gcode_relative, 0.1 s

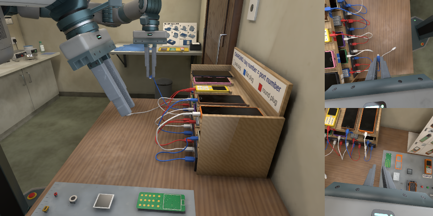R 515 -313 221, 40 -11 -91, -26 -97 0, 23. L 619 59 178, -4 -17 -99, -97 22 0, 11. Camera 524 -717 416, 16 88 -45, 98 -18 0

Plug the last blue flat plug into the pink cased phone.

T2 G91 G1 X5.1 Y-1.6 Z-0.5 A0.0 B-0.4 C3.9 S0.0
